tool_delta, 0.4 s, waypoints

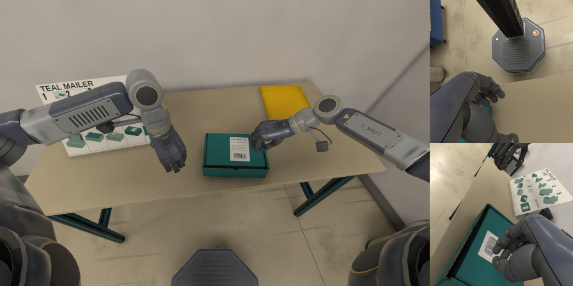R 162 500 362, -21 98 5, -98 -21 3, 0, tips 15 41 123, 22 57 126, 4 55 125, -12 57 121, -28 60 109. L -157 450 297, -26 88 39, -48 -47 74, 60, tips 15 -9 124, 21 -84 126, 4 -85 126, -13 -84 121, -28 -87 110. Base. Head 0 52. Camera 1491, 0 79 61, 100 0 0

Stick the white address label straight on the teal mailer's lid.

R515400452500500500526t500486501i499510500m500512500r500510500l500509500 L500500500t500500500i500500500m500500500r500500500 B500500500
